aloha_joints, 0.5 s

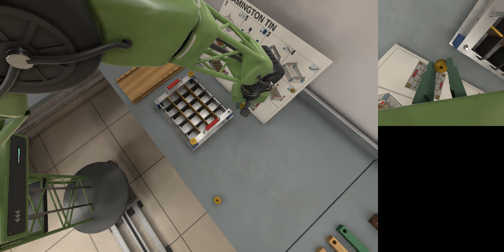R joints -5 58 78 0 44 -65, 1022 79 916, 0 0 -100, -94 35 0, 23. Torso joints 755. Base. Camera 781 -144 1556, 3 32 -95, 95 -30 -7
[-0.082, 1.020, 1.354, -0.001, 0.764, -1.135, 0.22, 0.755, 0.000, 0.000, 0.000]

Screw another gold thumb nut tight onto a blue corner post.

[-0.081, 1.002, 1.356, 0.000, 0.781, -1.518, 0.14, 0.755, 0.000, 0.000, 0.000]
